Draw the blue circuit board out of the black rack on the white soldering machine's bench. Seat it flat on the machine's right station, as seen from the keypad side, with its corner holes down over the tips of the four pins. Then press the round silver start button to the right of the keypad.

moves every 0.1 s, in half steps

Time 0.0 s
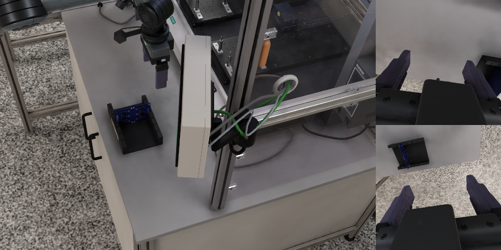C552 R489758488500600500535500406094e421674455 L473824605499600501536501407094e387795607

hold
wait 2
Le500500492
R498504502500498498500
R492516507501496494500 L500500502
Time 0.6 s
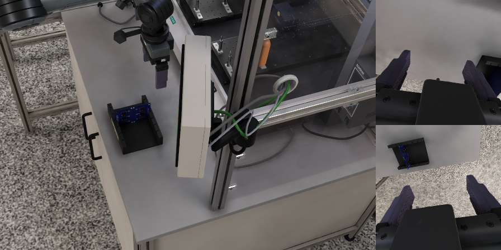C552 R489758488500600500535500406094e421674454 L473824605499600501536501407094e387795606

R485534511504492491500 L496500507
R476556517507486487500 L496500511
R468574526510482482500 L493500513
R461586533511480476500 L492500517
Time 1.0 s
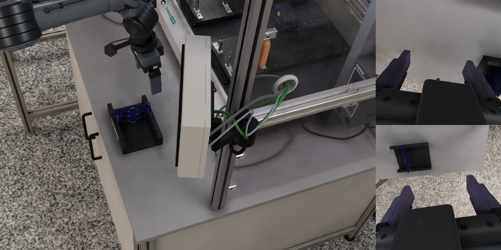C552 R484770492510599506544501410094e418681443 L472824607499600501536501407094e386796607

R454594535514480474500 L492502521
R449596538515480475500 L491500523
R447594538517482475500 L491500523
R445592538519484475500 L491500523
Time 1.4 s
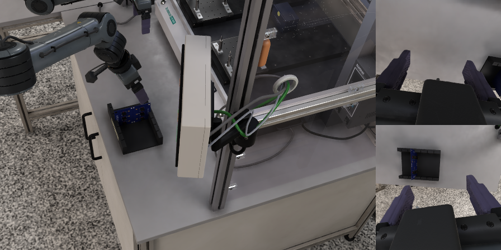C552 R473791501527594519557500418094e416699428 L470824612499600501536501407094e385797609

R452578533517486479500 L492500519e496502497
R474540519 L496500511
L502500502e502498490
R500504500500500498494 L504500501
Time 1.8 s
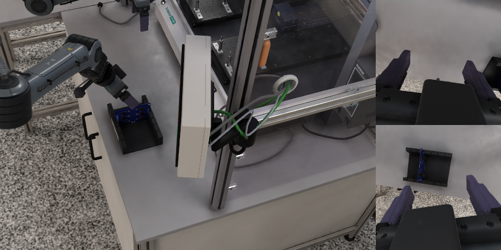C552 R466801505535589528562501422094e414712422 L469824615499600501536501407094e384797608

R484532509506498491500 L499500506
R464560525513494484500e477572473 L493500515
R456572536516494481481 L490500518
R456576534519498479500 L494500517
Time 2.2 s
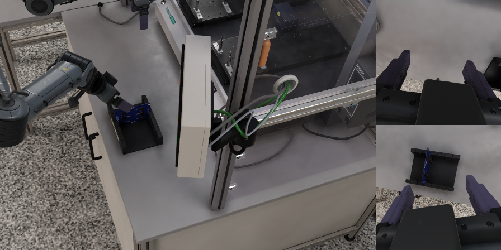C552 R460812510542583536565500424085e410724417 L468824618499600501536501407094e384798608

R457576532519500479476 L495502515
R460574526519504479500 L495502513
R462572525519506479500 L495500513e501500496
R467574522517510475485 L496498511
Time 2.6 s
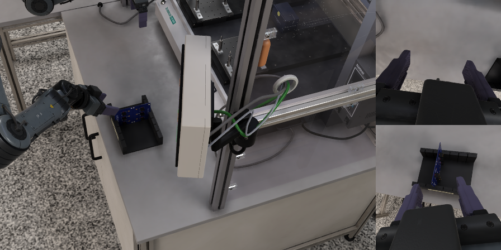C552 R451828517555570546563502423061e405743415 L467824621499600501536501407094e384798608

R471578523518514473500e411670516 L497498505
R473582523521518470489 L497500504
R481580521521524466500
R487576516518528465500
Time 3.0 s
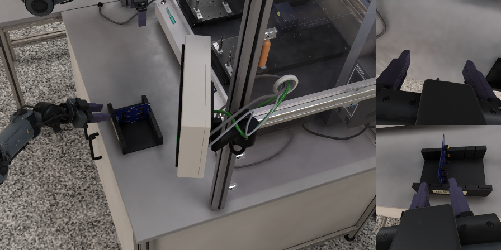C552 R446843521571552548555502416036e383779423 L467824621499600501536501407094e384798608

R496562511515528468500 L500500500
R503546507512524474500 L500500500
R508530502508516481500
R507518497504510489500
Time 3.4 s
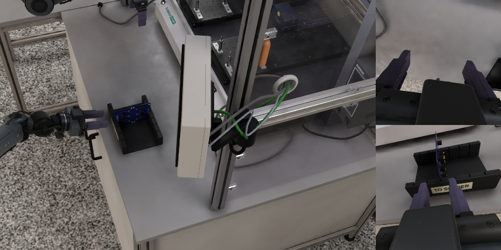C552 R446856524589528536538501407036e369797438 L466824622499600501536501407094e383798608

R505508497
hold
hold
R510498502
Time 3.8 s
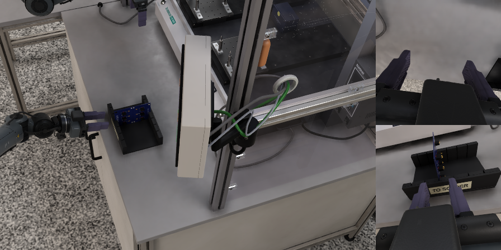C552 R446857523590526535536501407036e368799439 L467824622499600501536501407094e383798608

R521496506498500498500e517506506
R534494511
R538496512
R532498511
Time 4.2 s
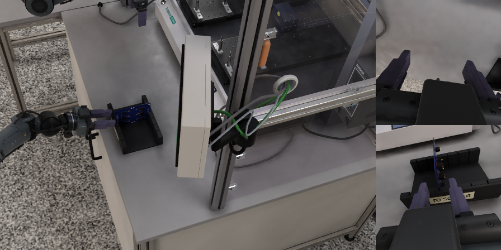C552 R452856525590525534536500407036e372800441 L467824622499600501536501407094e383798608

R523500509
R519500508
R515500505500500500464
R510500502
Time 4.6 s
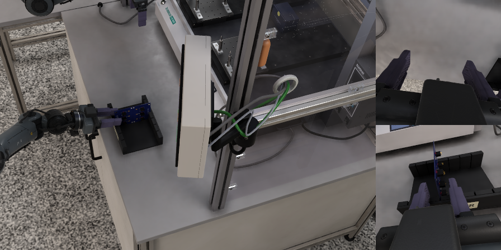C552 R457856527590525534535500407036e374801443 L467824622499600501536501407094e383798608

hold
hold
hold
hold
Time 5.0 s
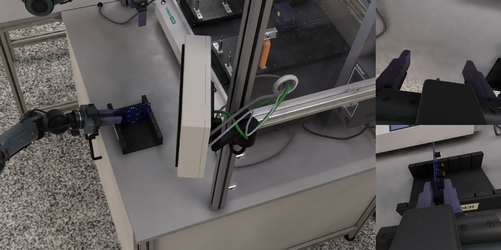C552 R458856527590525534536500407013e374801443 L467824622499600501536501407094e383798608

hold
hold
R500496500
R500484500
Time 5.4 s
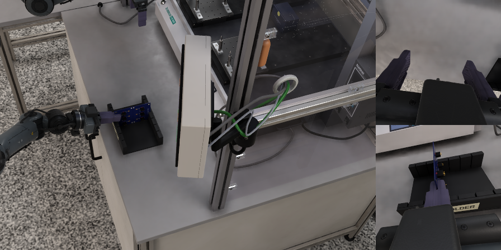C552 R458856527590526534536500407001e374801443 L467824622499600501536501407094e384798608

R500468498
R500456498
R500448500
R504440501
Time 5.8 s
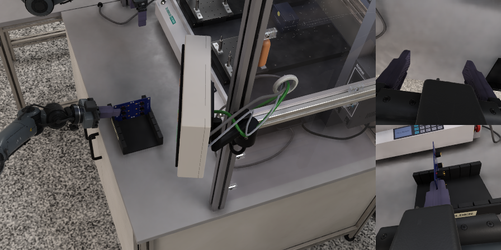C552 R458847527590526534536500407001e375798439 L467824622499600501536501407094e384798608

R507434504496500497500
R516428510481500492500e517496497
R525424515468502487500
R537426520457502483500
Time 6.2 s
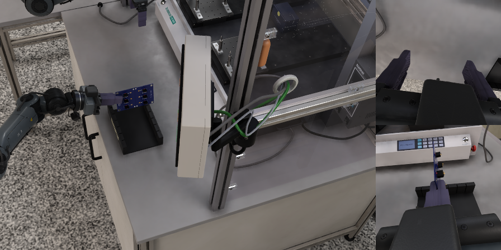C552 R461831529592525531535486407001e378798438 L467824621499600501536501407094e383798608

R542434523449500481500
R546444526445500480500
R548448526443500478500
R547454528443500478500
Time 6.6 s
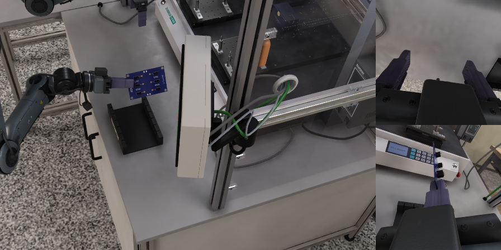C552 R470819534595522522530450419001e382805450 L467824621499600501536501407094e383798608

R551456529443500478500e538526561
R555458532443500480500
R557460532443500480500
R558464537445500478500
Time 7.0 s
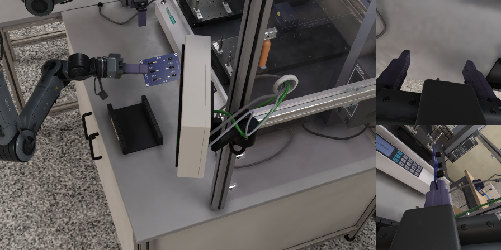C552 R481809541598514514520416449001e391810463 L467824622499600501536501407094e383798608

R559468539447500479500
R565470542451500482500
R568474545456500485500e559494551
R565480542468500489500
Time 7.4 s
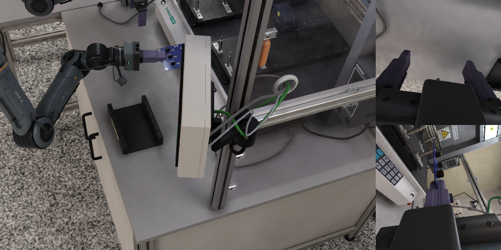C552 R497802552599503510504401490001e402810476 L467824622499600501536501407094e383798608

R556486536479500494500
R541494527491500496500
R529498518
R514498509
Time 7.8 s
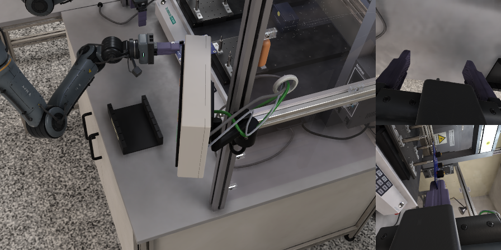C552 R507800558600500509500400499001e409809483 L467824622499600501536501407094e384798608

hold
hold
hold
hold
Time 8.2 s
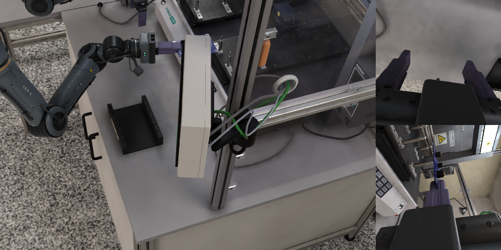C552 R507800559600500510500400499001e409809483 L467824622499600501536501407094e384798608

R514500503
R529502510
R549500518
R568500526
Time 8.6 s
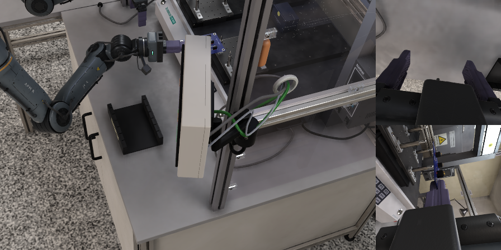C552 R516800562600500510500400499001e412808487 L466824622499600501536501407094e383798608

R581498531
R585500532
R585502532
R585504532498498502500
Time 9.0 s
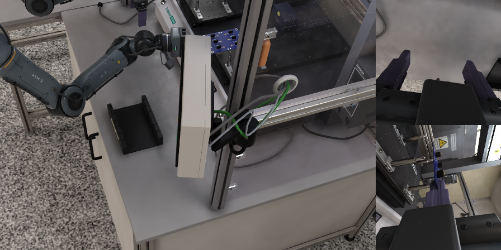C552 R535801569600500510500400499001e421803498 L467824622499600501536501407094e383798608

R576504528
R563506523
R543510517
R527508510
